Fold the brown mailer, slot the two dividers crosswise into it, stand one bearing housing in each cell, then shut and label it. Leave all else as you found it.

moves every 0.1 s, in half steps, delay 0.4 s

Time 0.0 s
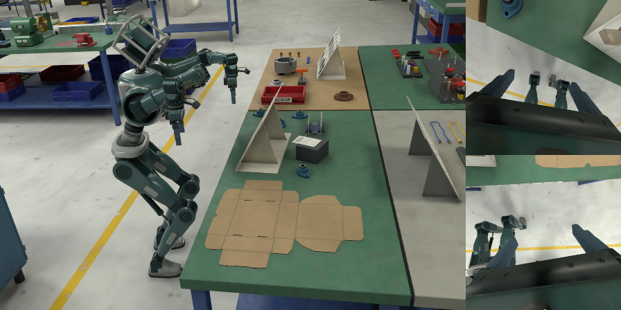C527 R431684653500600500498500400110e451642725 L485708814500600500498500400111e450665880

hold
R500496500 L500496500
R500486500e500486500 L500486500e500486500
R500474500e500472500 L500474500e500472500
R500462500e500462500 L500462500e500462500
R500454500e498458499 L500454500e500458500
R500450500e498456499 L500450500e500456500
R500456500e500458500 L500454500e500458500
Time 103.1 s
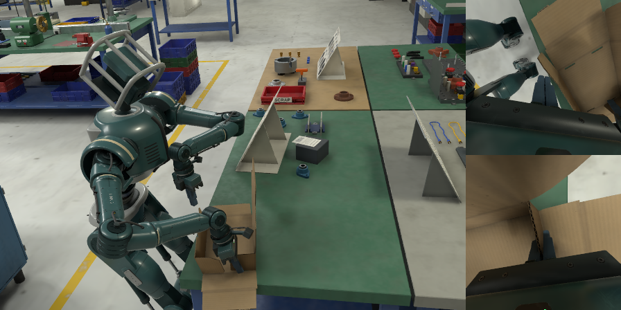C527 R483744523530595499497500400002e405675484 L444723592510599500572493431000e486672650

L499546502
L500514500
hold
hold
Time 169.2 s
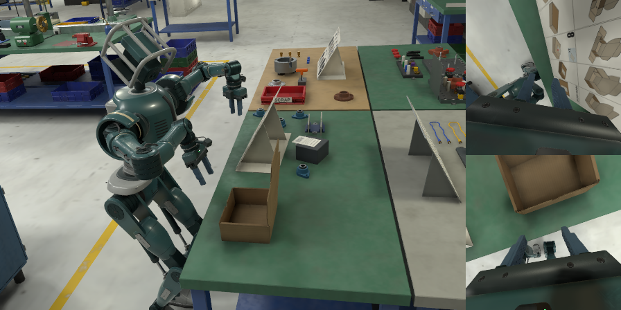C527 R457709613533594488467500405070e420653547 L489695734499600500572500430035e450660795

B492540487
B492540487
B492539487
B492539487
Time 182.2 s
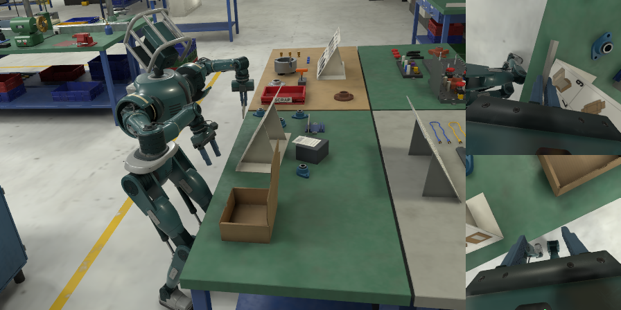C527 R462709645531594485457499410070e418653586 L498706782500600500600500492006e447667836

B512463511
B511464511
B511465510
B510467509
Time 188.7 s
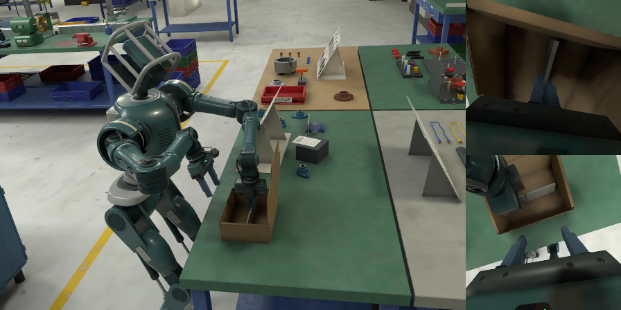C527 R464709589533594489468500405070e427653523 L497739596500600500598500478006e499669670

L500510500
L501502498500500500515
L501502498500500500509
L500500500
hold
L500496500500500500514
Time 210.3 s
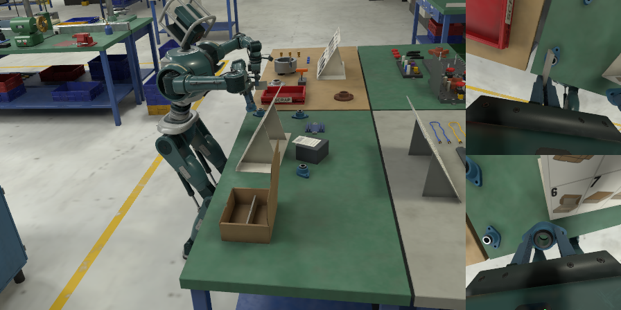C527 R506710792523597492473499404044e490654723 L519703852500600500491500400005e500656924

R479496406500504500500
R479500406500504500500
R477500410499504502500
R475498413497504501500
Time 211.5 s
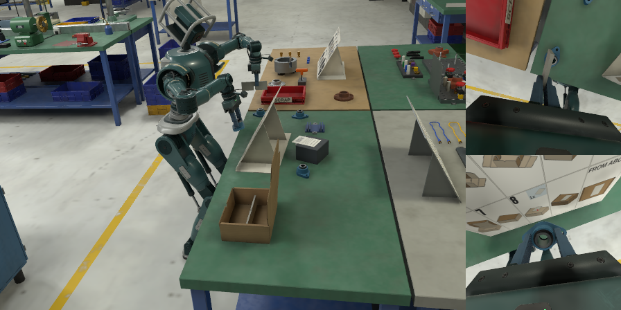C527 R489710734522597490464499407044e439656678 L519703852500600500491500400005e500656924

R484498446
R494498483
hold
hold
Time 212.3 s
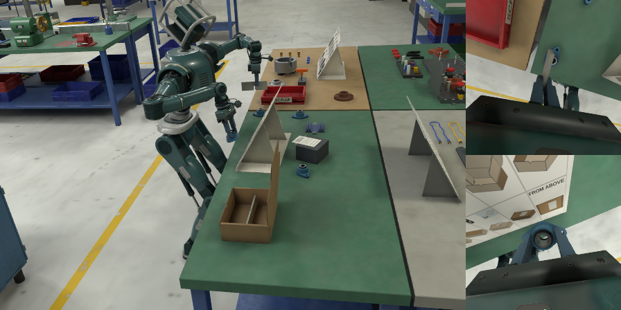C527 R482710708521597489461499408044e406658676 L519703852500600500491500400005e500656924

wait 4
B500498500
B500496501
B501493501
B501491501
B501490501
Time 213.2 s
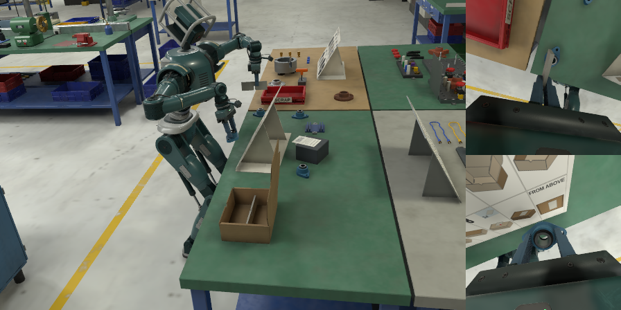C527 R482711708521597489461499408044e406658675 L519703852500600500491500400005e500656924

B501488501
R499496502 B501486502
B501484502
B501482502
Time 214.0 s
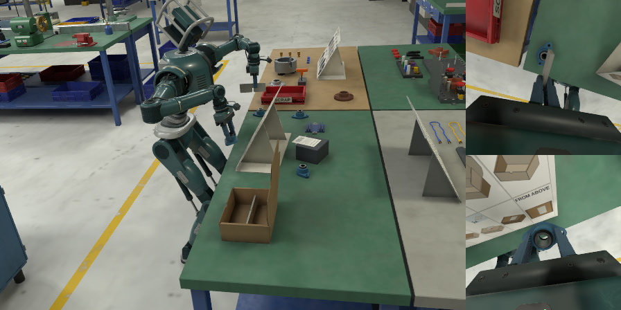C527 R480710700521597490462499408044e405658667 L516703843500600500492500400005e497656917

B502473503
B502472504
B502471504
B503469504
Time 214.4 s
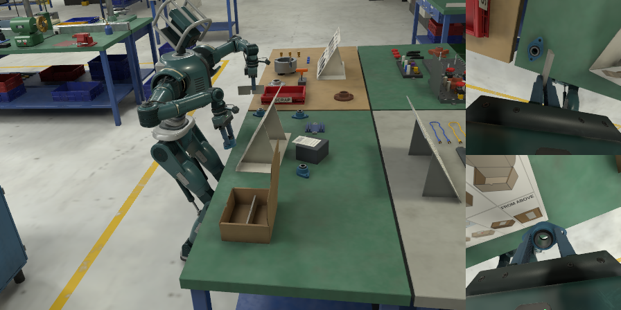C527 R479710690522597490463499407044e404658657 L513703834500600500493500400005e493656908

B503467504
B503466504
B503465504
B503465505
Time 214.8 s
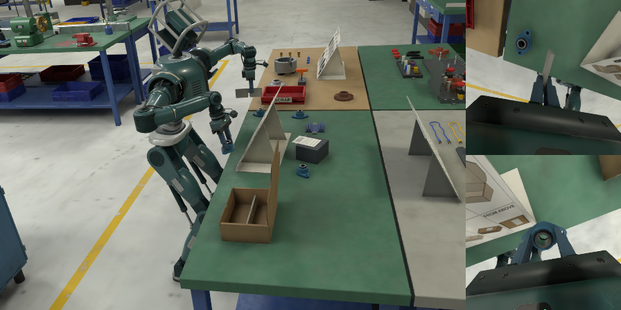C527 R477710679522597490464499407044e402658645 L510703823500600500494500400005e489656897

B503464505
B503463505
B503462505
B503461505
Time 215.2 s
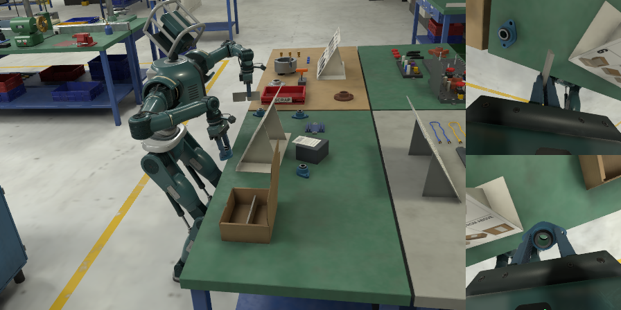C527 R474710665522597490465499406044e400658630 L506703809500600500495500400005e484656883

B503460505
B503460505
B504461505
B504461505
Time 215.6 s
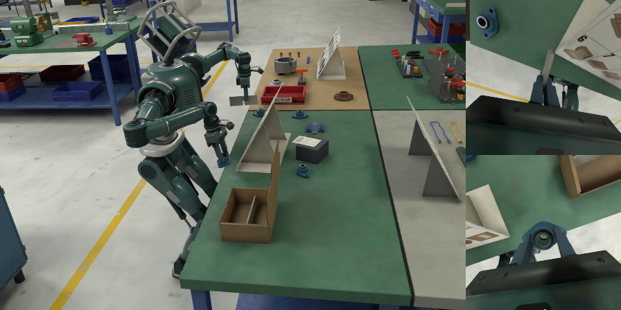C527 R472710649522597491466499406044e399658614 L501703795500600500497500400005e479656868

B503460505
B503460505
B503460505
B503461505
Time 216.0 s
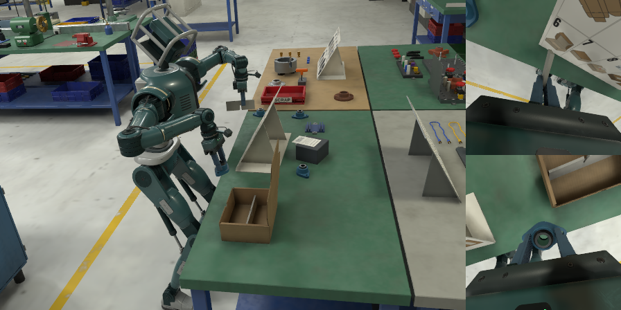C527 R470710633522597491468499405044e398658597 L497703779500600500498500400005e473656852

B503461505
B503462505
B503462505
B503463504
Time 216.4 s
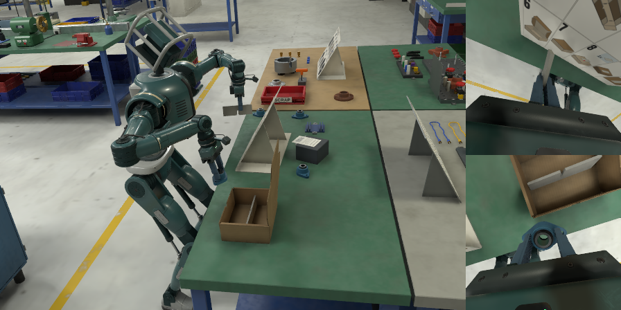C527 R469710617522597491469499405044e396658579 L493703762500600500500500400005e468656835

B503463504
B503464505
B503466505
B503467504
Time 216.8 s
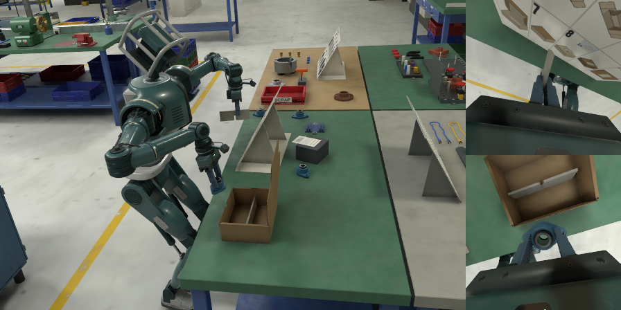C527 R467710601522597492471499404044e395658562 L489703747500600500502500400005e463656819

B503468504
B503469504
B502471504
B502472503
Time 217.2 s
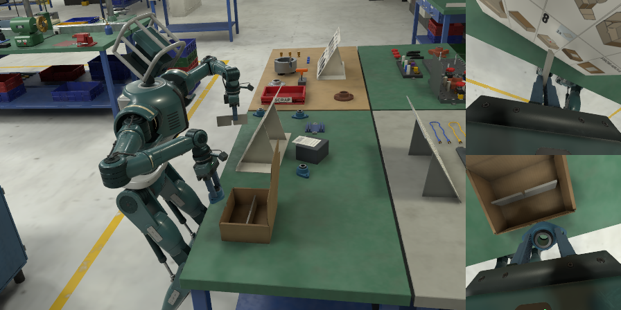C527 R466710586523597492472499404044e395658546 L486703733500600500503500400005e459656805

B502474503
B502475503
B502477503
B502479503
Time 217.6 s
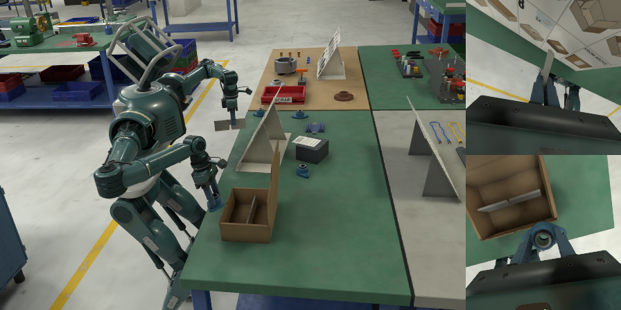C527 R465710574523597492473499404044e394658533 L484703721500600500504500400005e455656792

B502481503
B502482502
B501484502
B501486502
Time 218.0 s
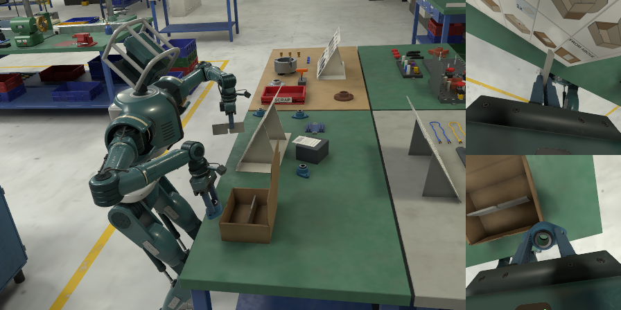C527 R465710564523597493474499403044e394658522 L482703711500600500505500400005e453656781

B501488502
B501490501
B500492501
B500495501
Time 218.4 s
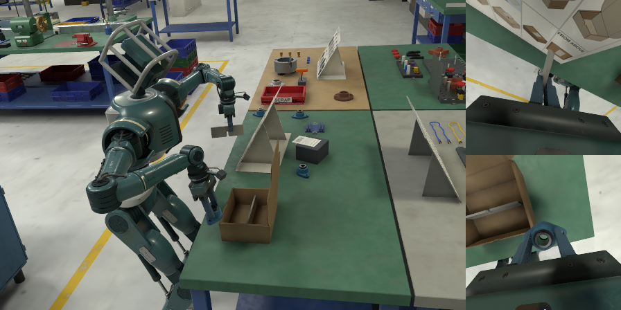C527 R464711557523597493475499403044e394658514 L480703704500600500506500400005e451656773

B500497500
hold
hold
hold
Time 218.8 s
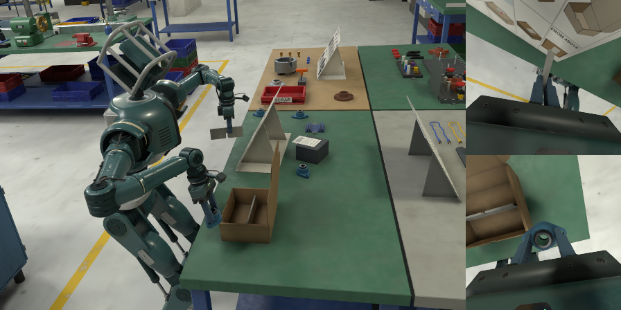C527 R464710553523597493475499403044e394658509 L480703700500600500506500400005e450656769

L507504463500504500500
L513510423500506500500
L518510405500508500500
L517508402500508500500
L519506403500506500500e586490417
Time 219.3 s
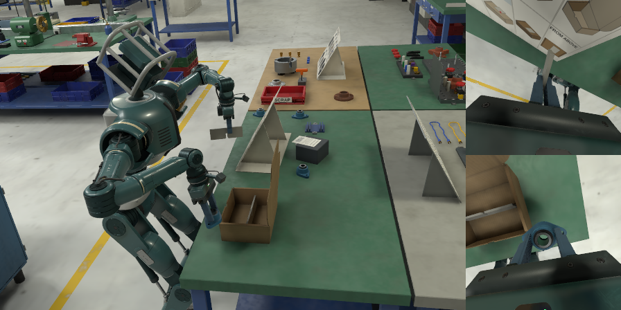C527 R464710552523597493475499403044e394658508 L480703700500600500506500400005e450656769

L523506405498506499500e572490414
L521506404498508499500e563494414
L518506405498508499500e556498407
L518506400498508499500
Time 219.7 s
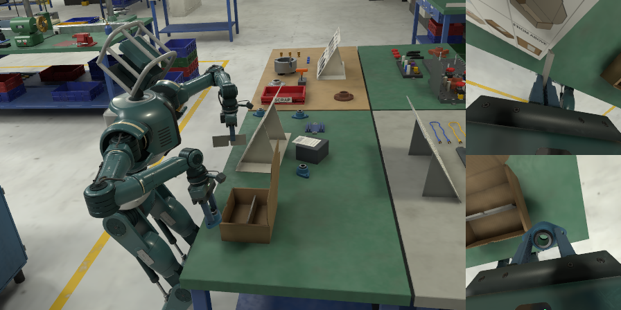C527 R464710552523597493475498403044e394658508 L483705680500600501501501400005e470655754

L518508400500508500500
L520506401500508500500
L519506408498508499500
L518508414498506499500
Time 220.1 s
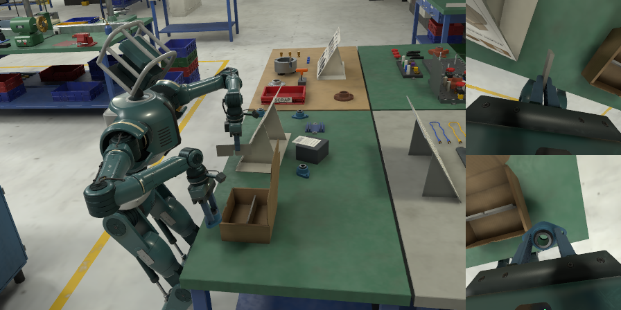C527 R464710552523597493475498403044e394658508 L488706659500600501495501400005e485653734

L515512419498506499500
L514514421498506499500
L513516423498506499500
L513516423498506499500
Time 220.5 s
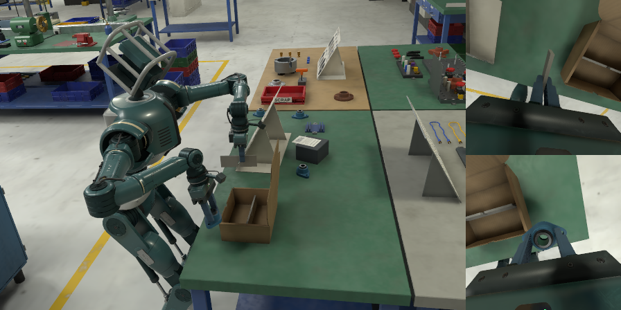C527 R464710552523597493475498403044e394658508 L492708637500600501489501401005e493654712

L515514424498506499500
L516514425500506500500
L516516429500506500500
L510516437
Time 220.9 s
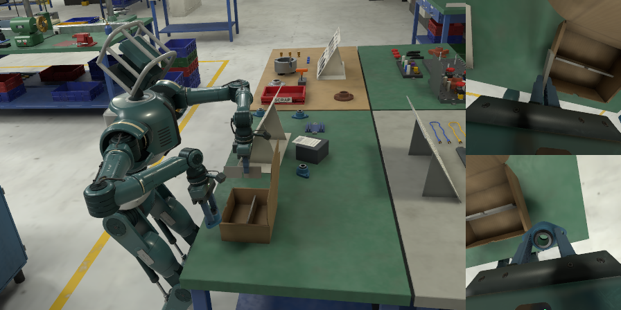C527 R464710552523597493475498403044e394658508 L495711619500600501485501401005e494656695

L504514447498502499500
L505514450
L504512452499502497500
L501508469
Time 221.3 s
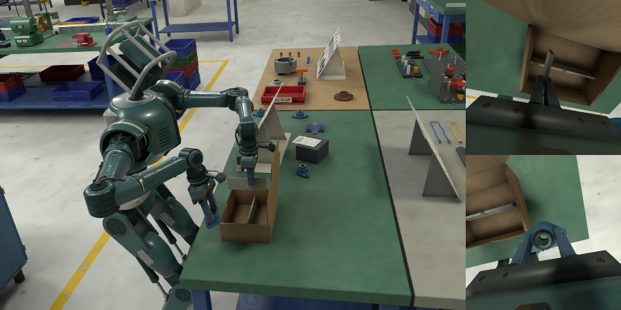C527 R464710552523597493475498403044e394658508 L498715603499600501480501402005e491658677

L501502489
hold
hold
hold
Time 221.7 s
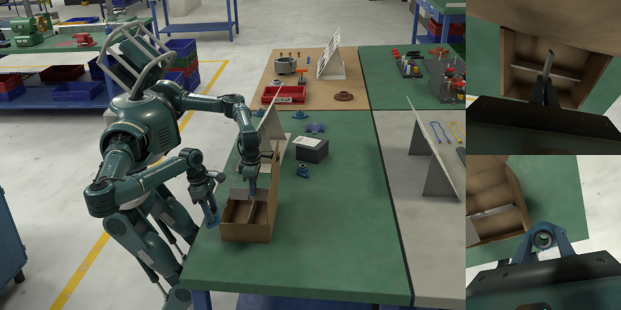C527 R464710552523597493475499403044e394658508 L499718591500600501479501402005e487660665

hold
L502506501
L504514497
L504518497
L502518496
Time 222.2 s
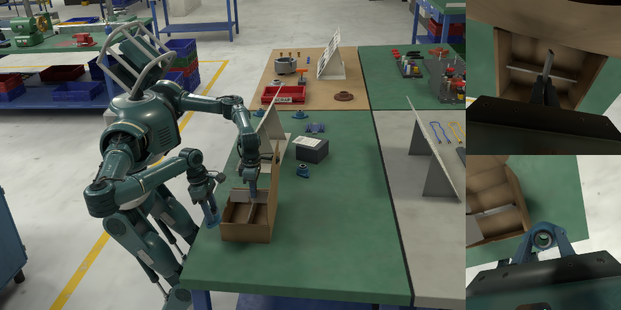C527 R464710552523597493475499403044e394658508 L499718590500600500479501402005e486660664

L499518497
L499518497
hold
hold
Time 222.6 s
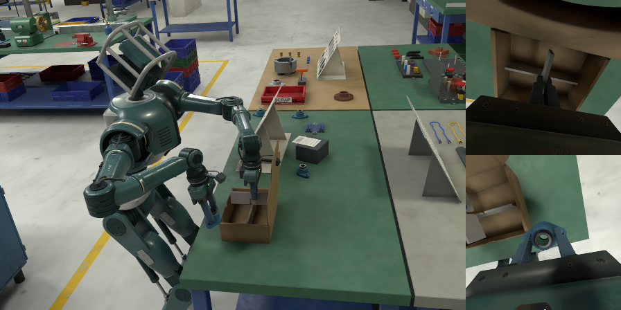C527 R464710552523597493475499403044e394658508 L500720589500600501479501402005e486661663

L500500500
hold
hold
L500506500
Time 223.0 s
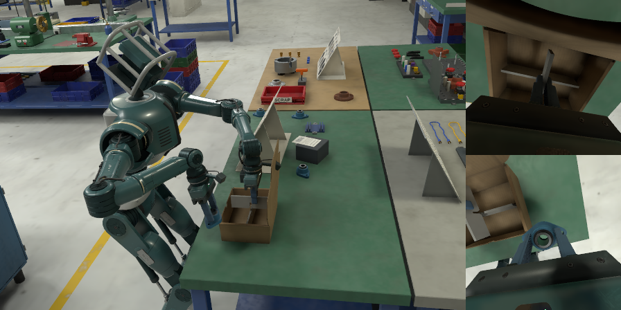C527 R464710552523597493475499403044e394658508 L500724589500600501479501402005e485663662

L498510499
L498512499
L500512500
L502514501
L501512498
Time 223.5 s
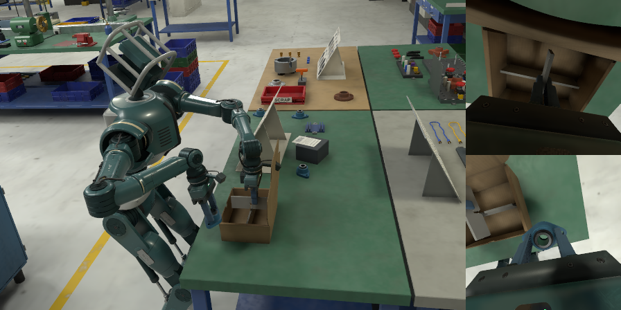C527 R464710552523597493475499403044e394658508 L500725589500600501479501402005e485663662

L500508500
hold
hold
hold
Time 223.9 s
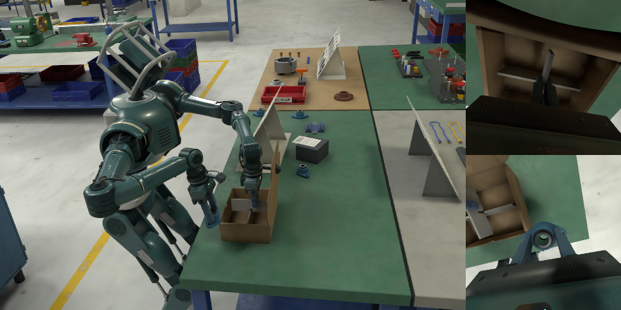C527 R464710552523597493475499403044e394658508 L500728588500600500479501402005e485665662

L500504500
L500510500
L498514499
L498514499
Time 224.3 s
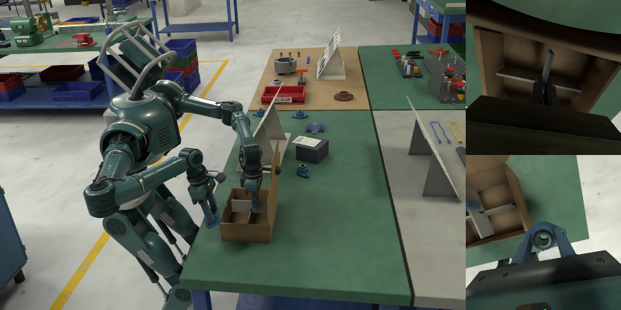C527 R464710552523597493475499403044e394658508 L500728588500600500479501402005e485665662

L500512500
L500512500
L502512501
L502512501
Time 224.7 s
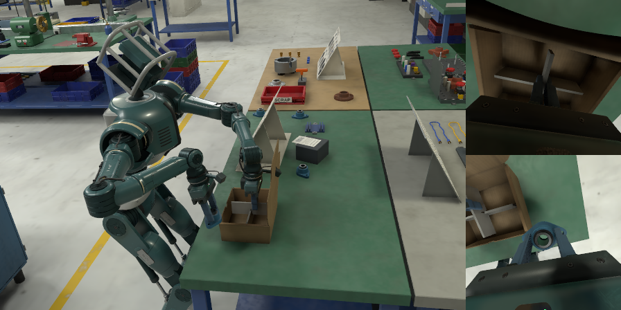C527 R464710552523597493475499403044e394658508 L500731588500600501479501402005e484666661

hold
L500502500
hold
hold
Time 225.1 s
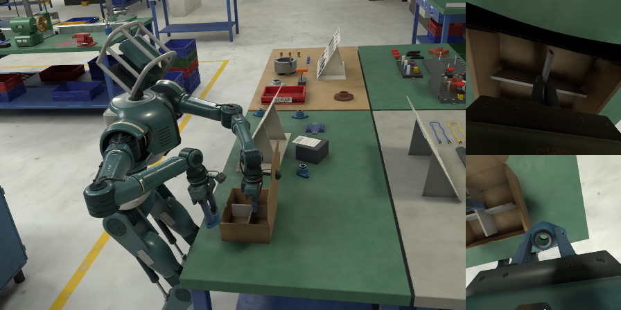C527 R464710552523597493475499403044e394658508 L500734588500600501479501402005e484668661

L498502499
L496506498
L496508498
L496506498
